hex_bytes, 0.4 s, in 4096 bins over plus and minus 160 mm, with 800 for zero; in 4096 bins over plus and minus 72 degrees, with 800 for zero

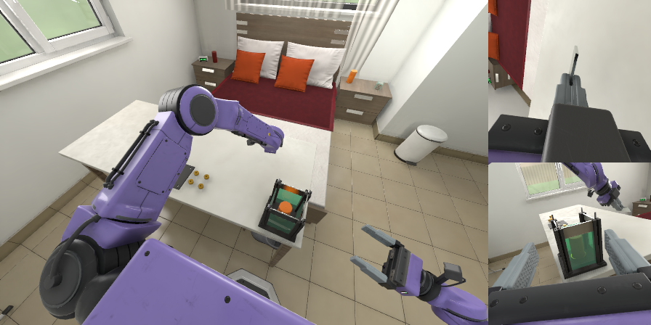R 330 500 115, -77 -4 63, 63 0 77, 94. L 135 565 575, 18 75 63, -15 66 -74, 3. Base. Camera 689, 0 77 63, 100 0 0

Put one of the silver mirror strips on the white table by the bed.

80080080080080080000082C96CB0184583F89AF43800800800
